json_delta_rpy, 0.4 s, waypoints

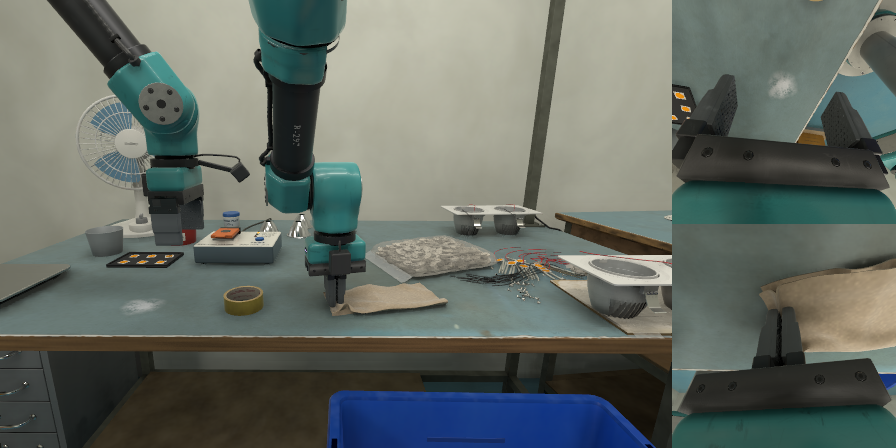R 695 14 15, 0 0 -100, 71 -71 0, 2. L 560 230 132, 0 0 -100, -82 -57 0, 90. Camera 223 -285 277, 82 52 -23, 53 -85 1

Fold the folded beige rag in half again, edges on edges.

{"right": {"position": {"x": 1.3, "y": -1.0, "z": 1.0}, "rotation": {"roll": 0.0, "pitch": 0.1, "yaw": 0.0}, "grip": 0.01}}
